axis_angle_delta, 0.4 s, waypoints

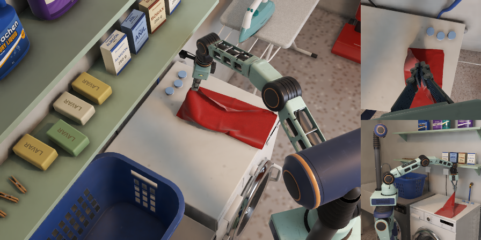R 711 258 1031, 15 15 -98, 93 -36 9, 2. Camera -382 515 2478, 55 -9 -83, -23 -97 -4

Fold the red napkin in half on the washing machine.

position: 6.1 -1.1 -2.9; rotation: 0.07 -0.99 -0.09 11.0; gripper: 0.0
